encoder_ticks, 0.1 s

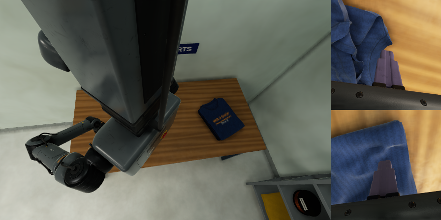R joints 45 29 -115 118 -64 -57 125, 117 -121 77, 0 -1 -100, -76 65 0, 0. L joints 67 14 -122 96 -54 -27 129, 302 66 65, 0 0 -100, 65 76 0, 0. Torso joints 612. Base. Camera -174 143 1271, 20 -40 -89, -82 -57 8
2555,2378,736,3393,1323,1402,3472,0,2806,2213,659,3145,1433,1745,3521,0,612,0,0,2048

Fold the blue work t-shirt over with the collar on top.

2587,2416,743,3405,1336,1434,3436,0,2817,2193,674,3112,1419,1775,3516,0,611,0,0,2048
